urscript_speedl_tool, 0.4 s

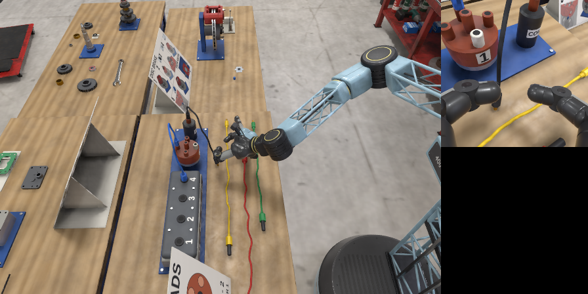R -27 968 825, -68 55 49, 56 -4 82, 30, tips 0 -28 158, 30 125 157, 0 25 160, -30 121 160. Camera 1928, -3 77 64, 100 3 0

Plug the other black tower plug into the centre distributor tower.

speedl(in_tool([-0.097, -0.004, 0.020, -0.05, -0.07, -0.16]), a=5)
rq_move(204)
set_thumb([0.000, 0.000, 0.000])
set_index([0.000, 0.000, 0.000])
set_middle([0.000, 0.000, 0.000])
set_ring([0.000, 0.000, 0.000])
